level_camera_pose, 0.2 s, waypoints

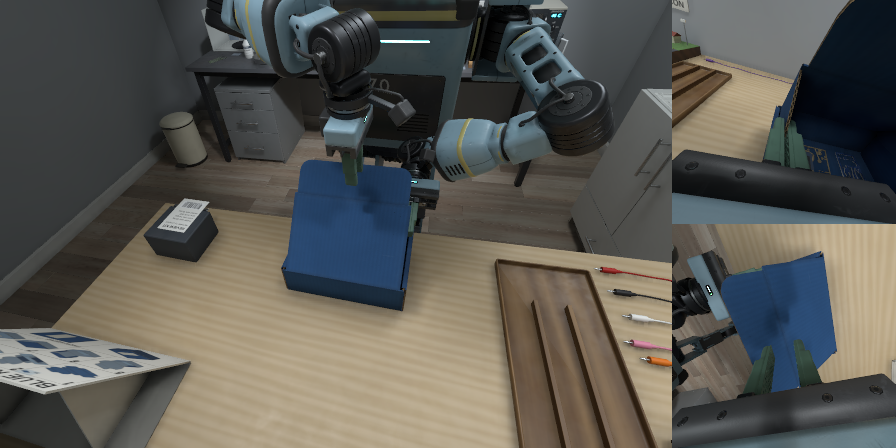R 10 335 473, 4 100 8, -30 9 -95, 26. L 115 480 468, -23 21 -95, -97 -3 23, 2. Base. Camera 602, -5 70 72, 100 7 0
R502584368504600508470509405026 L529620367477521405403497523002 B500500500

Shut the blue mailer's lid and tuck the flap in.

R507588366503599510473510404026 L529620367477521405403496523003
